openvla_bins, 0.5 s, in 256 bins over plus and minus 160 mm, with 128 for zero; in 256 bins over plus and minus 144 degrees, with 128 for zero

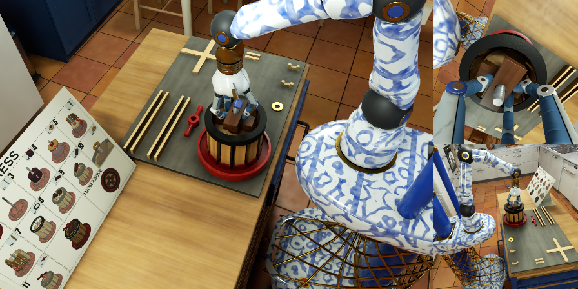R 40 -83 1026, 7 63 77, -94 -23 27, 30, tips 0 -33 147, 12 14 142, -11 14 143. Base. Camera 938, 0 -62 -79

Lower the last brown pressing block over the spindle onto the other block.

128 124 123 128 128 128 65 128 109 133 135 138 131 122 139 131 128 128 128
